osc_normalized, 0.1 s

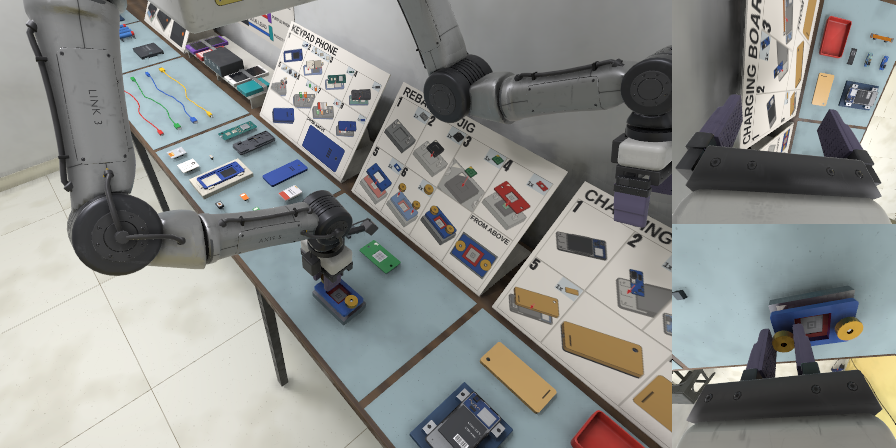R 274 -59 52, 0 0 -100, 100 7 0, 24. L 617 274 329, 38 0 -93, 0 -100 0, 94. Base. Camera 683 -358 747, -54 43 -73, 62 79 0

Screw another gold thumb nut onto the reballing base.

[0.002, 0.002, -0.002, 0.000, 0.000, 0.000, 0.57, 0.000, 0.000, 0.000, 0.000, 0.000, 0.000, -1.00, 0.000, 0.000, 0.000]
